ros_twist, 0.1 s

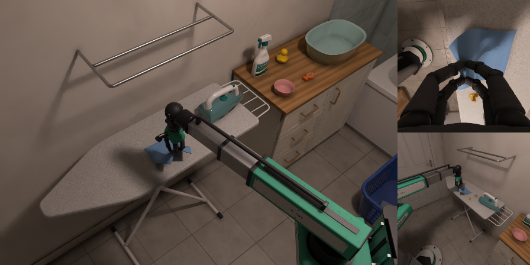R 654 -432 151, 0 0 -100, 67 -74 0, 0, tips 18 -6 147, 18 10 148, -18 7 147, -18 -4 147. Camera 471 579 1487, 5 -64 -76, -99 -12 3

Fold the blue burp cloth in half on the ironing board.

twist: {linear: {x: 0.000, y: 0.000, z: 0.000}, angular: {x: 0.00, y: 0.00, z: 0.00}}
gripper: {position: 0.000}
thumb: {thumb_x: 0.000, thumb_y: 0.000, thumb_z: 0.000}
index: {index_x: 0.000, index_y: 0.000, index_z: 0.000}
middle: {middle_x: 0.000, middle_y: 0.000, middle_z: 0.000}
ring: {ring_x: 0.000, ring_y: 0.000, ring_z: 0.000}
